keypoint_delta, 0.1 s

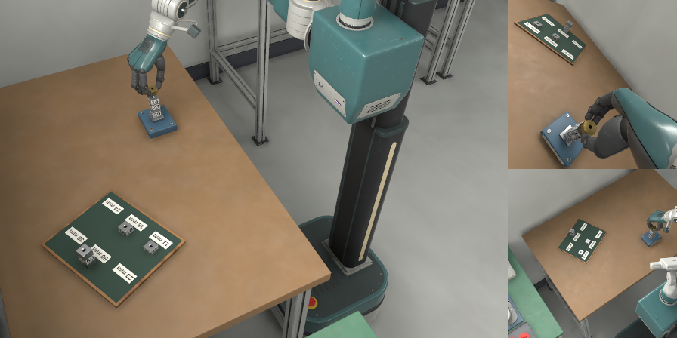R -257 848 1083, -1 100 -1, -65 -1 -76, 21, tips 15 27 124, 24 63 125, 6 63 125, -10 42 56, -22 41 51. Base. Camera 975, 1 73 68, 100 -1 0

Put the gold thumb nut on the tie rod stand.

R500505499490499489510499512t502515496i499493498m500494497r500499501l500500500
